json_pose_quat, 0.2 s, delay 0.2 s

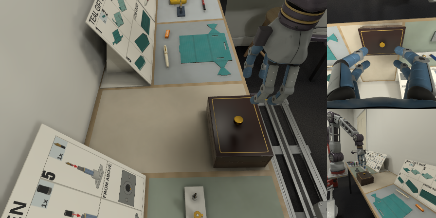R 520 -325 213, 12 0 -99, 3 100 0, 60, tips 19 -38 147, 18 38 147, -18 38 147, -18 -38 146. Base. Camera 703 7 566, 6 -62 -78, -100 0 -8
{"arm": {"position": [0.520, -0.325, 0.213], "rotation": [0.058, 0.015, 0.998, -0.001], "gripper": 0.060, "thumb": [0.019, -0.038, 0.147], "index": [0.018, 0.038, 0.147], "middle": [-0.018, 0.038, 0.147], "ring": [-0.018, -0.038, 0.146]}, "base": [0.000, 0.000, 0.000]}

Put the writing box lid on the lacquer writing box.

{"done": true}
